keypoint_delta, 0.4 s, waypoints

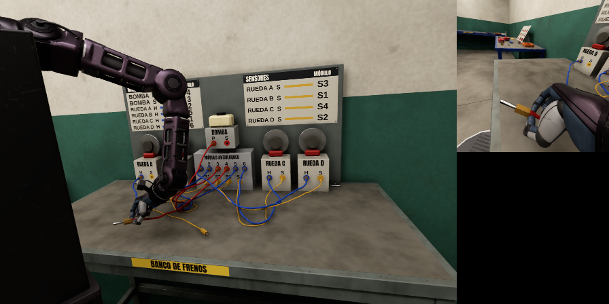R -318 365 715, -46 83 -31, -58 -1 82, 0, tips 14 29 90, 16 45 91, 5 38 53, -8 36 47, -18 35 43. Base. Camera 423, -2 22 97, 100 7 0

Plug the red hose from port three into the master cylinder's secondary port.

R535487498476496526487496522t502514492i502488493m500500500r500499500l500499500
